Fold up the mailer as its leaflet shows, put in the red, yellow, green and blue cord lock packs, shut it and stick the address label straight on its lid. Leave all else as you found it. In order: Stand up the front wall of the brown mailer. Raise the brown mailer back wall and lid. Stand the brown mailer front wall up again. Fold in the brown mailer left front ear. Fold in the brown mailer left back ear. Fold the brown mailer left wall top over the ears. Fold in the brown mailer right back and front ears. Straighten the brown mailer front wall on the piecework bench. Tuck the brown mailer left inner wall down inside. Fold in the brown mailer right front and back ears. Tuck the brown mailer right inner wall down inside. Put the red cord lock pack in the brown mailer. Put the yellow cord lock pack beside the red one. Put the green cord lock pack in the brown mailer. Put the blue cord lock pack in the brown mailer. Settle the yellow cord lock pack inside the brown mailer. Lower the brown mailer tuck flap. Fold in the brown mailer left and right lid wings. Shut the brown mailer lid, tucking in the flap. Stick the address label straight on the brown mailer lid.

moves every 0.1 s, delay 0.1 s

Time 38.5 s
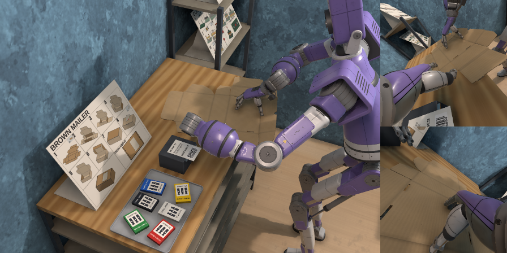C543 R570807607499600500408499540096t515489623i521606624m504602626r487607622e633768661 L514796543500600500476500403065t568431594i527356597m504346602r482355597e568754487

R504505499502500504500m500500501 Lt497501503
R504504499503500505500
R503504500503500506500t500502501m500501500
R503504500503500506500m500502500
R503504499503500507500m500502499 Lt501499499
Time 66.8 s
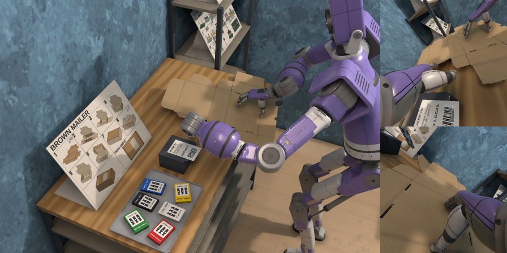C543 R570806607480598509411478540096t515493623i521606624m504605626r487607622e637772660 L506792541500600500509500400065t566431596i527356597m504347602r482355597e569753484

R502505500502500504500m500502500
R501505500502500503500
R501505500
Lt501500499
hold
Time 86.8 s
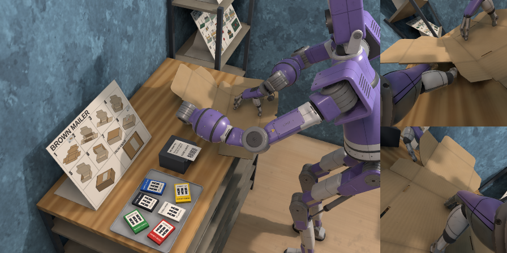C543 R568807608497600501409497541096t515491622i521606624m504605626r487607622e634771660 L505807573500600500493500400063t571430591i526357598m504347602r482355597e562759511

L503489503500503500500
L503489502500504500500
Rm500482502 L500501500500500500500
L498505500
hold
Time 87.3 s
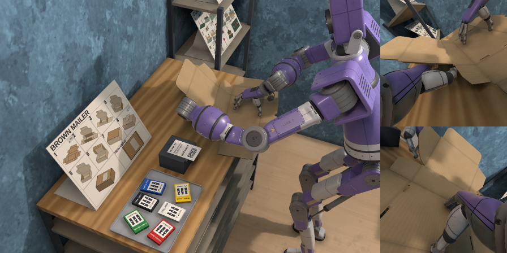C543 R568807608497600501409497540096t515491622i521606624m504605626r487607622e634771660 L506803573500600500489500401063t571430591i526357598m504347602r482355597e561758510

hold
hold
Rm501483503
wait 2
Rt500501501
Rm500483502
hold
Rm500484502
hold
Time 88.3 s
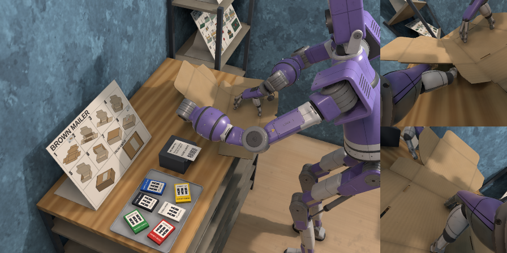C543 R568807608497600501409497541096t515492623i521606624m504605625r487607622e634771660 L506804573500600500490500400063t571430591i526357598m504347602r482355597e562758511

hold
hold
hold
hold
Rm500485503
Rt501500500
hold
hold
Rm500485503
hold
hold
hold
Rm500486503
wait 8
Rt502500500
hold
hold
Rm500487503
hold
hold
hold
hold
hold
hold
L500495501500501500500
L500490502501502500500
L502488502501504500500
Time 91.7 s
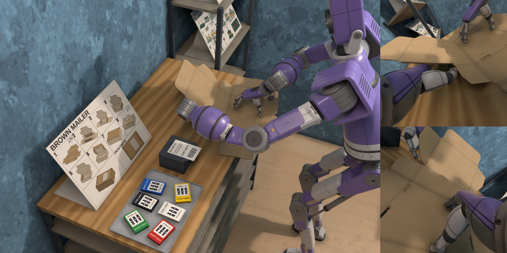C543 R568807608498600501408497540096t516492623i521606624m504606625r487607622e634771660 L506803573500600500489500401063t571430591i526357598m504347602r482355597e561758511

L504488501500505500500
L498504500500499500500
Rt502500500
hold
hold
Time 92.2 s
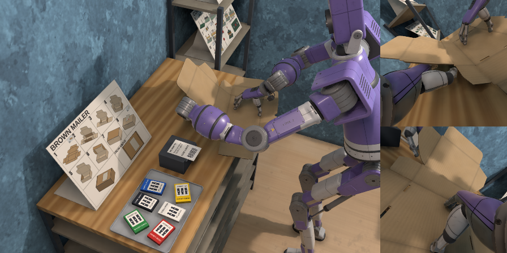C543 R568807608498600501408497540096t516492623i521606624m504606625r487607622e634770660 L506802573500600500488500401063t571430591i526357597m504347602r482355597e561758511

Rt503500500
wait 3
L502496501500502500500
L504491501500504500500
L505488501500505500500
L505488500500504500500
L498504500500499500500
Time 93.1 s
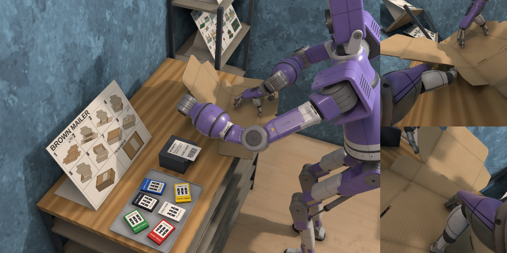C543 R568807608498600501408497540096t516492623i521606624m504606625r487607622e634770660 L508798573500600500483500401063t571430591i526357598m504347602r482355597e561757510

hold
Rm500487502
L500500501
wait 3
Rm500488503
L500499501
L502494500500502500500
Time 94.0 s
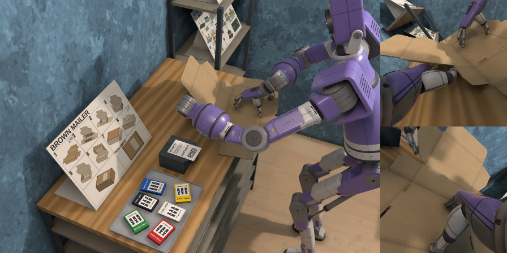C543 R568807608498600501408498540096t516492623i521606624m504606625r487607622e634770660 L508799573500600500485500401063t571430591i526357598m504347602r482355597e561757510

L504489500500504500500
L505488500500505500500
L506489499500505500500
Rm500488504 L507490499500505500500
L508491500500505500500
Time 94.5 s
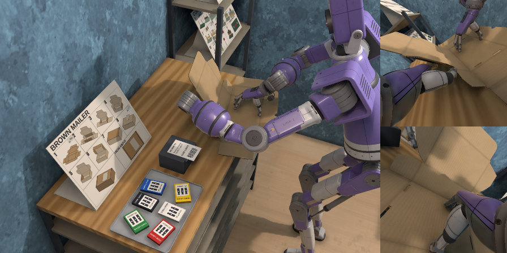C543 R568807608498600501408498540096t516492623i521606624m504606625r487607622e634770660 L510794573500600500477500403063t571430591i526357598m504347602r482355597e560756509

L508492500500505500500t501499499
L507493500500505499500t503498497
L508493500500505499500
L509494500500505500500
Rm500488502 L509496499500505500500t501500498
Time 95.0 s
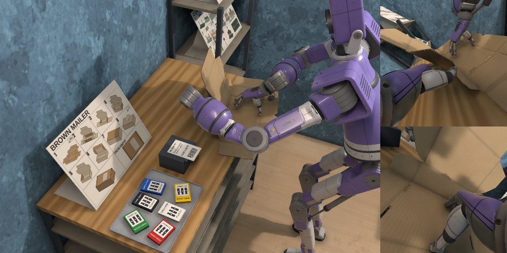C543 R568807608497600501409497540096t517492623i521606624m504606626r487607622e634771660 L515790573500600500468500405062t573429589i526357598m504347602r482355597e560755508

L507497499500504500500t502500498
L504498500
hold
hold
Rt501500500
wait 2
Rm499488503
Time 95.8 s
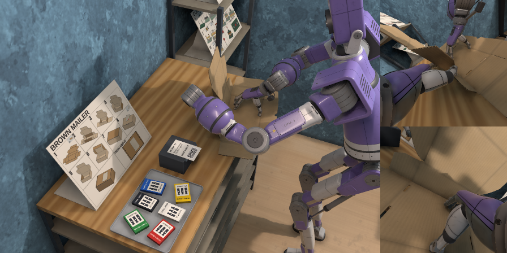C543 R568807608498600501408497540096t516492622i521606624m504606625r487607622e634771660 L518789572500600500464500407062t575429587i526357597m504347602r482355597e561755506

hold
hold
hold
hold
hold
Rm500488503
hold
hold
hold
Rt501500500
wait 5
Rm500487503
hold
hold
hold
Rt501500500
Rt500499500
Rt500499500m501487503
Rt500500501
Rt500500501
Rt500500499
Rt500500499
hold
hold
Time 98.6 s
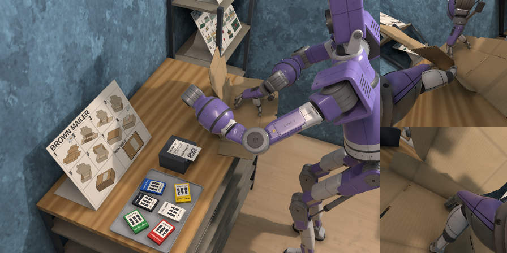C543 R568807608498600501409498541096t517492623i521606624m504606625r487607622e634771660 L518789572500600500464500407062t575429587i526357597m504347602r482355597e561755506

hold
hold
Rm500488503
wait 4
L506499499
Rm500487502 L512498498500501499500
Rt499500500 L515498497
L515499497
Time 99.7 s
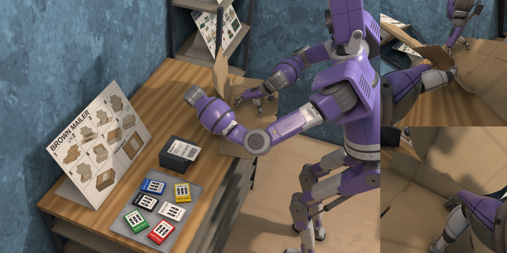C543 R568807608497600501409497540096t516492622i521606624m504607625r487607622e634771660 L520788572500600500464500407062t575429587i526356597m504347602r482355597e562756504

L516500497
L516501497
L515502498
Rm500487503 L514503498
L513504497
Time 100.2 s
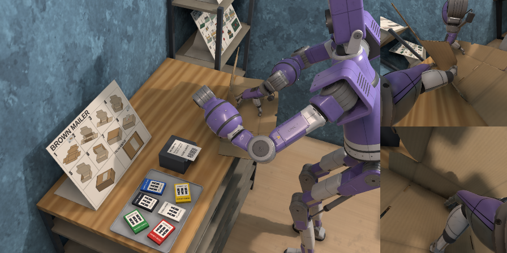C543 R568807608498600501409498540096t516492622i521606624m504606625r487607622e634771660 L529788570500600500464500407062t575429587i525356597m504347602r482355597e565759498

L511504497
L508503498
Rm500487504 L506502499
Lt499498498
Lt498496497
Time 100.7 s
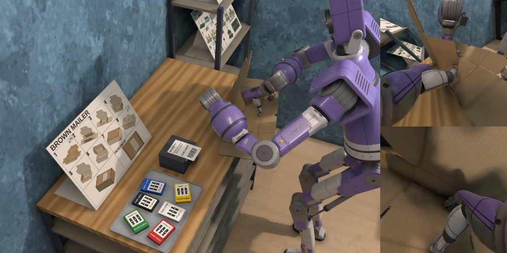C543 R568807608498600501409497540096t516492622i521606624m504606625r487607622e634771660 L535789569500600500464500407064t576430588i524355595m504347602r482355597e568760494

Rm501487503 Lt497494495
Lt497492494
Lt496491494
Lt494491494
hold
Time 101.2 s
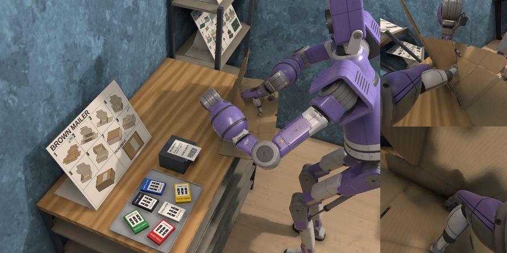C543 R568807608497600501409497541096t516492622i521606624m504606625r487607622e634771659 L535789568500600500464501407061t576427585i522355595m504347602r482355597e568760494

hold
L501500502499501500500
hold
hold
L495496503
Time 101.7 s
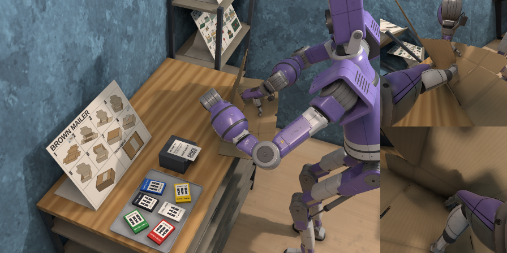C543 R568807608497600501409497541096t516492622i521606624m504606625r487607622e634771659 L535789568500600501464501407059t576425584i520355595m504347602r482355597e569760493

L488492504
L483493506
Rm501488502 L480496506
L478498506
L477500506
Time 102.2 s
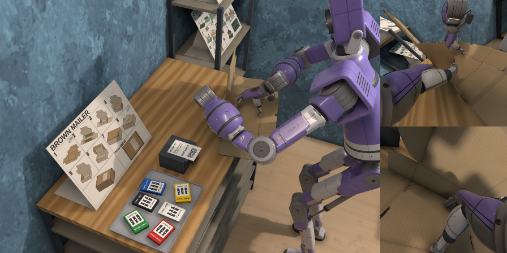C543 R568807608497600501409497541096t516492622i521606624m504606625r487607622e634771659 L528787570500600500464500407057t576424582i522357597m504347602r482355597e565758499

L478504506
L478507506500499500500t499502502
L480508505500496500500t502508503
L483510503500493501500t506514504
Rm500488503 L486511502500492501500t505515505
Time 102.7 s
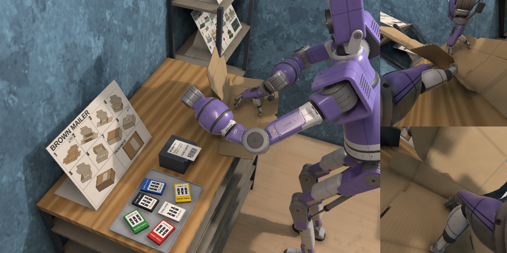C543 R568807608498600501409498541096t516492622i521606624m504606625r487607622e634771659 L518789572501600500465500406058t575424582i526356597m504347602r482355597e561756507

L487512501500493501500t497505504
L503498500500502500500t494494501
L508493500t494490499
Lt497492498
Rm500488504 Lt494491497
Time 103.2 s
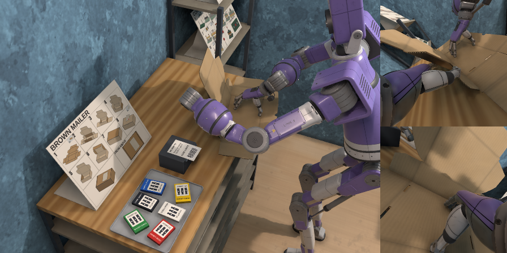C543 R568807608498600501409497541096t516492622i521606624m504607625r487607622e634771659 L515791572500600500470500405065t575432587i526356597m504347602r482355597e561756508

Lt492490495
Lt495493495
Lt500498496
Lt503502497
Rm501488503 L497501501500499500500t505506498
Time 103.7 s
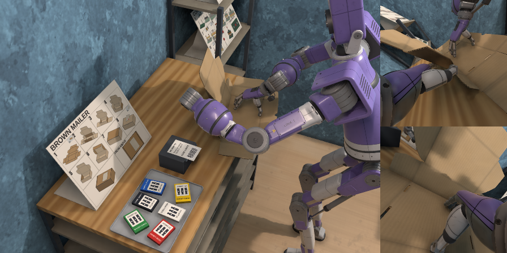C543 R568807607497600501409497540096t516492622i521606624m504607626r487607622e634771659 L515791572500600500470500405058t572425584i526356597m504347602r482355597e561756507

L493506502500497500500t507509499
Rm501487502 L490511502500495500500t505510501
L490513502500494500500t498504502
L503496500500502500500t490494502
Lt491492502
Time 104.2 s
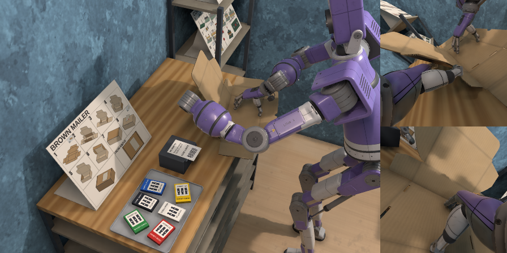C543 R568807608497600501409497541096t516492622i521606624m504606625r487607622e634771659 L511795573500600501476501403069t578435583i527356597m504347602r482355597e561757509

Lt495493502
Lt495491500
Rm500488503 Lt493490498
Lt493490496
Lt494493494
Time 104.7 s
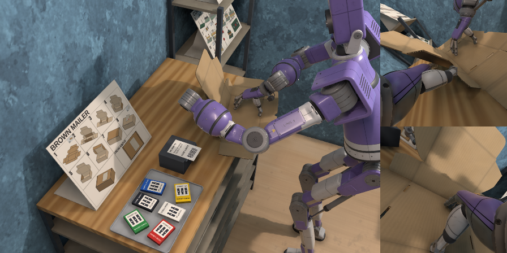C543 R568807608497600501409497541096t516492622i521606624m504606625r487607622e634771659 L513793572500600501472501404058t570425586i526356597m504347602r482355597e561756508

Rm501488503 Lt499498496
L497503502500498500500t503504497
L492509502499495500500t506508498
L490513501499493499500t506510499
L492513501500494500500t503508500
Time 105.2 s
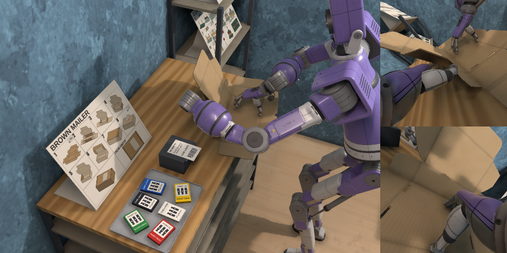C543 R568807608497600501409497541096t516492622i521606624m504607625r487607622e634771659 L512794573500600500475500403060t573427582i527356597m504347602r482355597e561757509

L499501500500500500500t496499504
Lt493495505
Lt494494505
Lt497497503
hold
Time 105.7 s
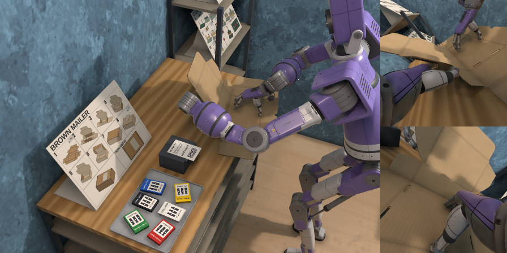C543 R568807608497600501409497541096t516492622i521606624m504607625r487607622e634771659 L511796573500600500478500403063t571430587i527356597m504347602r482355597e561757509

hold
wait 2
L499501501t502501501
L498505502500498500500
L496508503500496500500t502501501
L497506502500497500500
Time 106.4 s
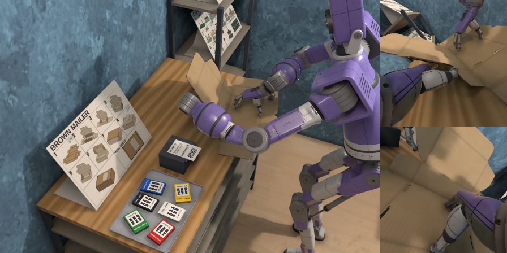C543 R568807608497600501409497541096t516492622i521606624m504607625r487607622e634771659 L511797573500600500480500402062t571429590i527356597m504347602r482355597e561757509

hold
hold
hold
Lt499500500
Rm500487503
Lt499499500
Rt499500500 Lt499499499
Lt499500500
Lt501501501
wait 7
Lt499499499
hold
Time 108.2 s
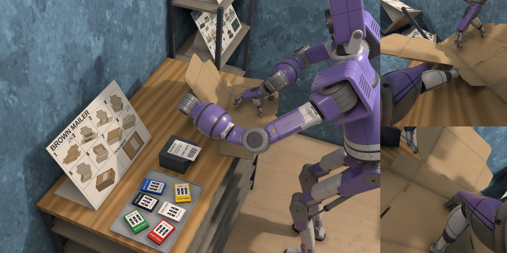C543 R568807608497600501409497541096t516492622i521606624m504606625r487607622e634771659 L510798573500600500481500402063t572429591i527356597m504347602r482355597e562758510

hold
Lt501501500
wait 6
Lt499499500
hold
hold
Lt499499499
hold
Lt501501500
hold
hold
hold
Rm501487503
hold
hold
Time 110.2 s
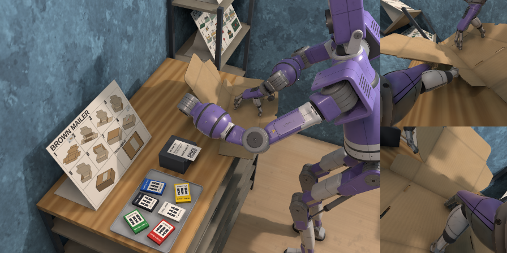C543 R568807608497600501409497541096t516492622i521606624m504606625r487607622e634771659 L510798573500600500481500402063t571429590i527356597m504347602r482355597e562758510

hold
Lt499499500
hold
L497502500500499500500
L495504500500498501500
L495505500500497501500t501501500
L496506500500497500500
L498505500
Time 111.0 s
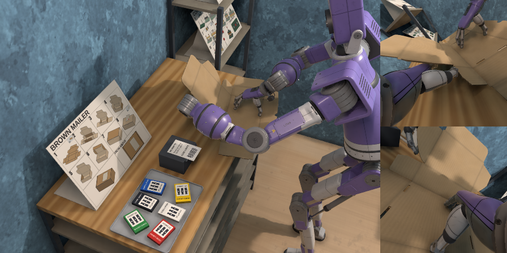C543 R568807608497600501409497541096t516492622i521606624m504606625r487607622e634771659 L509799573499600500484500401062t571428590i527356597m504347602r482355597e562758510

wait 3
Rm500487503
Lt499499500
hold
R505510500
R506506500 Lt499500499
R506501500
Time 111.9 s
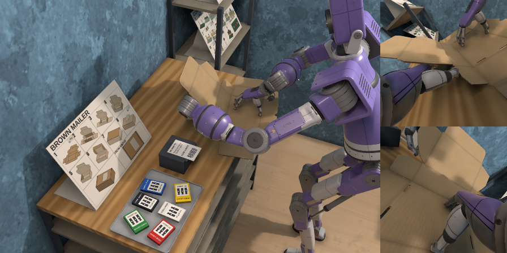C543 R568807608498600501409498540096t516492622i521606624m504607625r487607622e634771659 L508800573500600500485500401062t571428590i527356597m504347602r482355597e562759510

R506497500t500498501 Lt501501501
R504495499t500496501
R503493499m500496500
R502490499t500498500m500507498
R502490499m500511498
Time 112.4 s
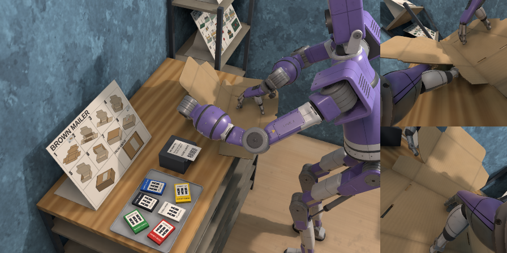C543 R571805607502600499408502540096t515488623i521606624m504594628r487607622e634770660 L508800573500600500485500401063t571429591i527356597m504347602r482355597e562759510

R502490499m500510498
R502490499
R501494499
Lt499499499
R500500500
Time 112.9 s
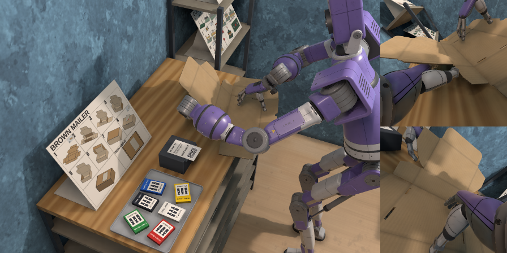C543 R572800607502600499409503540096t515488623i521606624m504606625r487607622e632769660 L508800573500600500485500401063t571429591i527356597m504347602r482355597e562759510

Lt499499499
hold
Rt511507502i500505498m500502500 Lt501501501
Rt542533499i502515493m500511498r499505498
Rt558562483i504530481m500530490r498516493
Rt543583463i505528479m500539481r496530483
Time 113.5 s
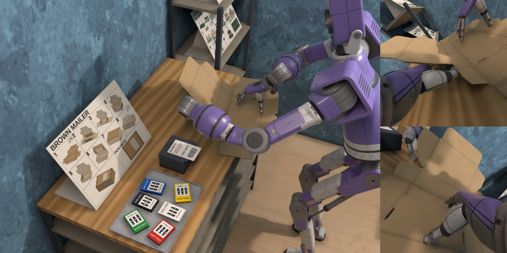C543 R572799607503600499409503540093t546507625i522617619m504614624r487610621e632769660 L508800573500600500485500401062t571429591i527356597m504347602r482355597e562759510

Rt500584452i504522480m500527485r497524486
Rt480556466i502510490m500513490r497519484
Rt478525487m500507493r499508492
Rt489506499i500501498r499506494 Lt500500499
hold
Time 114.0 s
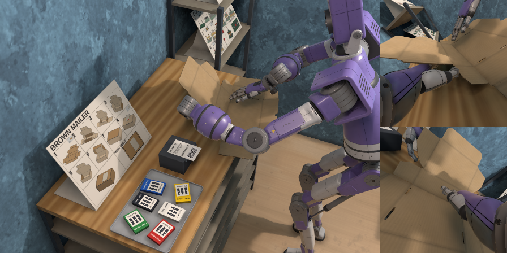C543 R572799607503600499409503540029t559603574i527643598m504652604r483643599e632769660 L508800573500600500485500401063t571429591i527356597m504347602r482355597e562759510

R503504499501498502500t498501500 Lt499499499
R506509497501496504500 Lt498499499
R508512496501495505500 Lt499499500
R508512496501494506500t501500500 Lt501501501
R509512496502494506500e513501507
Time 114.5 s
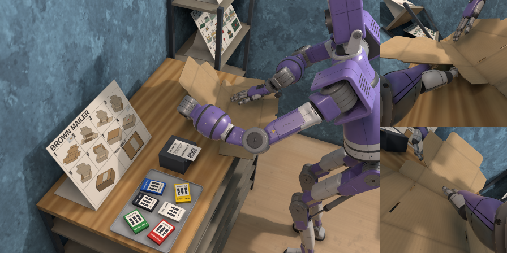C543 R574803606496600501406496535029t556604574i527643597m504653602r482645598e636770661 L508800573500600500485500401061t570428590i527356597m504347602r482355597e562759510

R509512496502494505500t499500500
R508512496501494505500t497501500
R508512496501494506500t496501500
R508512496501495506500t499500500
R507512495501495505500
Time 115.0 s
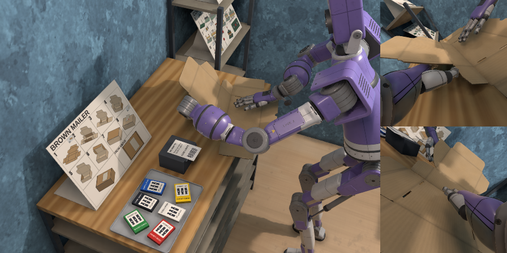C543 R578810603485599503404485523029t554605574i527644597m504653602r482645598e643771664 L508800573500600500485500401063t571429590i527356597m504347602r482355597e562759510

R507512496501494505500
R507511496501494506500 Lt499499499
R508512497502494506500
R508512496502494505500 Lt499499499
R505508497501496503500
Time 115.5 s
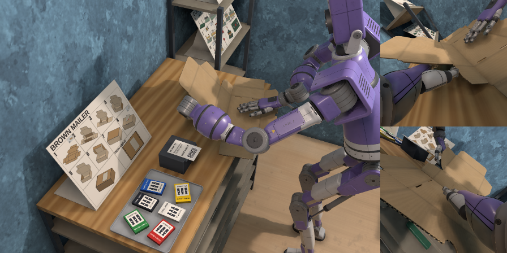C543 R582816601474597503404474512030t555604574i527644597m504653602r482645598e651773665 L508800573500600500485500401062t570428590i527356597m504347602r482355597e562759510

Lt501501501
hold
hold
R501502500
R501505500
R501508499499500500500
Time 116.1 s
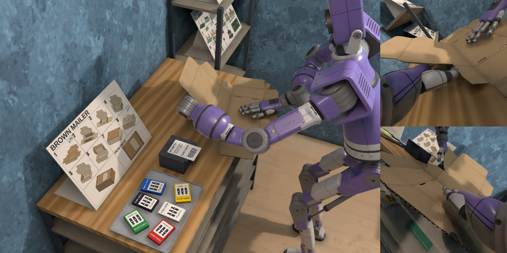C543 R582818601473596503404472509030t555604574i527644597m504653602r482645598e653773665 L508800573500600500485500401063t571429590i527356597m504347602r482355597e562759510

R501509499
R502509499
R502509499
R502510499r500497503 Lt499499499
Ri500499502
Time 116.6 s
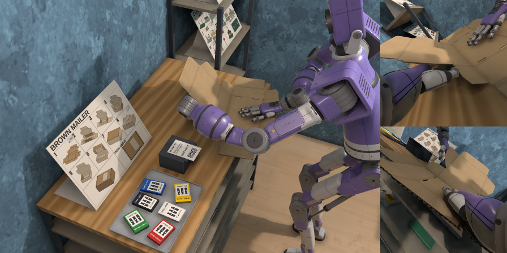C543 R583822600471596503405471510031t555604574i527645595m504656599r482646596e655774664 L508800573500600500485500401063t571429591i527356597m504347602r482355597e562759510

R502507500i500498503m501497504r500497503
R502507500 Lt501501500
R502508500i501496504m502495506r501497503
R502508500m502494507r501496505 Lt501501501
R502508500i501495506m502494508r501496505
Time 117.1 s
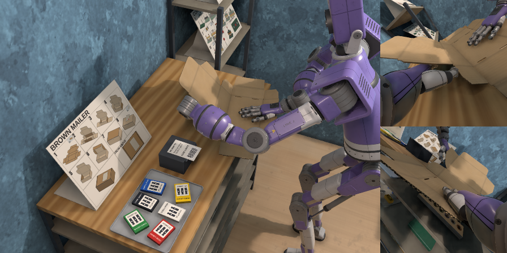C543 R583823600469595503405469510033t555604574i526646593m504657597r482648594e656775664 L508800573500600500485500401062t571429590i527356597m504347602r482355597e562759510

R503509500i501495505
Ri500495506m502493509r500494506
Rr500494507
R503509499t502500500i500493509m501492510
Ri500494507m501491511r500492509 Lt499499499
Rt499500500i500493509m502490511r500493507
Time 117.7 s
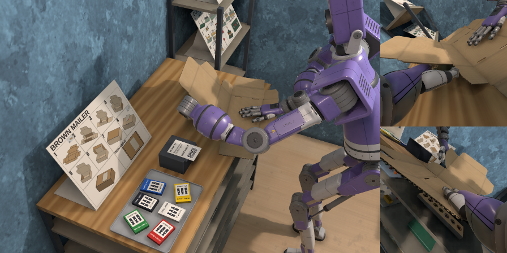C543 R583823600468595503406468510034t556604574i527647593m504658597r482648593e656775664 L508800573500600500485500401063t571430591i527356597m504347602r482355597e562759510

Ri500492509m502490511r501493508 Lt499499499
Rm502490511
Ri500491509m502488513 L501498500500501500500t501501501
Rm502487514r501493508 L505492499500503500500
Ri501491510m502486514r501493508 L508488499500506500500
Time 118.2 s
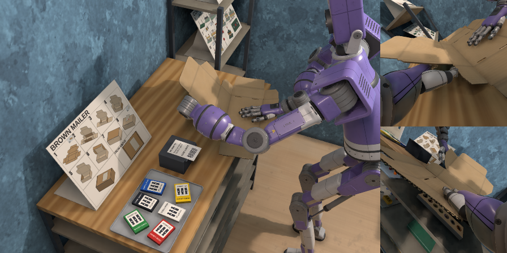C543 R583823600467594503406467510032t555604574i527645594m504656598r482647595e656775664 L509800573500600500485500401062t570428590i527356597m504347602r482355597e562759510

Rm502486514r501492509 L508487498500507500500
Ri500491510m502485514r501492509 L508487498500506500500
Rr501492509 L508487496500506499500
Ri500491509m502485514r501492509 L510489495500507499500
L511490494500507500500t500499499
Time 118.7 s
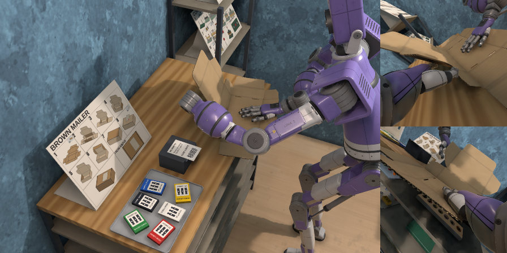C543 R582823600466594503406466510030t555604574i527644597m504654600r482645597e656775664 L513793572500600500474500404063t571429591i527356597m504347602r482355597e561757507

R505511499 L512491494500507500500t499499499
Rm502485514r501493507 L513493494500505499500
R504511500 L515495493500503499500
Rm502485515 L518497494
R505510499m502484515r501493507 L519498496t501501501
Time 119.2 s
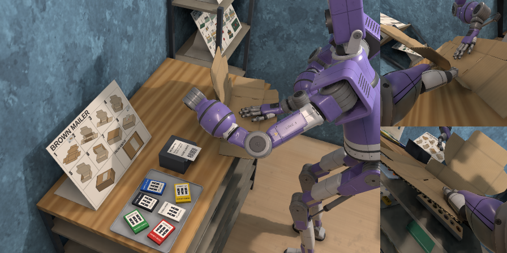C543 R582822600466594503406466510030t555604574i527643597m504654601r482645598e656775664 L520789568500600500464500407062t570428590i526356597m504347602r482355597e563757502

Rm502485515 L519500497
Rm502485514r500493507 L520501497
Ri500493507 L520503496500501500500
Rr500494506 L519505496
R504511500 L518507496500500500500
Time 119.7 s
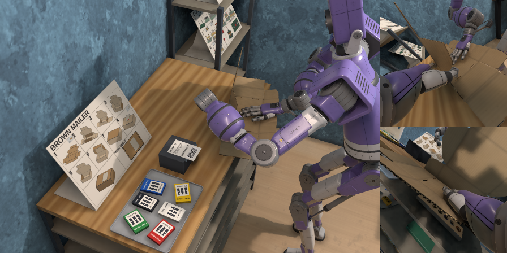C543 R582822600466594503406466510029t555604574i527642598m504653602r482644598e656775664 L530789566500600500464500407063t572429591i525356597m504347602r482355597e568760494

Ri500494506r501494506 L517508496500499500500
L518510495500496500500t500500499
R504510500r501495505 L519512494500494500500t499499499
L519512495500494500500
Ri500495505 L517512496499495500500
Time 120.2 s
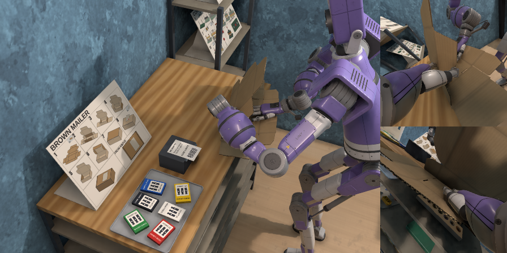C543 R582822600467594503406466510029t555604574i527642598m504653602r482644599e656775664 L542793564500600501470501405063t571429590i525355595m504347602r482355597e575763486

Rr500496505 L514512497499495500500t500500499
Rr500496504 L513512497499495500500t501499495
L513511497499495500500t505500493
Ri500496504m501486513 L511509497499496499500t505500493
R503511500 L509509498499497499500t502499494
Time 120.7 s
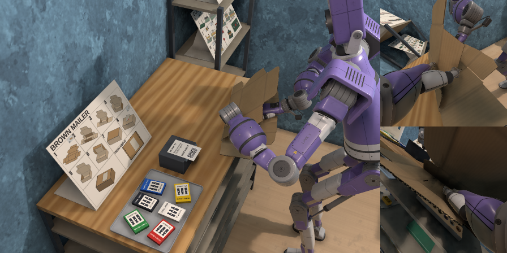C543 R583822600467594503406467510029t555604574i527642598m504653603r482644599e656775664 L549799561499600501480501402067t573431589i525353592m504347602r482355597e582764478

Rr501497504 L507508499499498500500t499496494
Rm502487512
Rr501497503
Ri500497504r501497503
hold
